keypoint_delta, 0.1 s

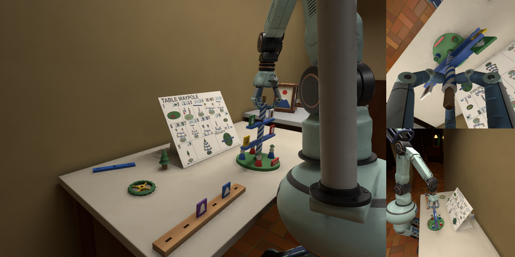R 281 164 915, 0 100 1, -90 0 44, 19, tips 0 -19 132, 14 8 132, -15 7 132. Base. Camera 393, 1 26 96, 100 -2 0

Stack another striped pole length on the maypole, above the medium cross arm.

R500505500487500507514500494t500505497i492496495m507495496 B500500500
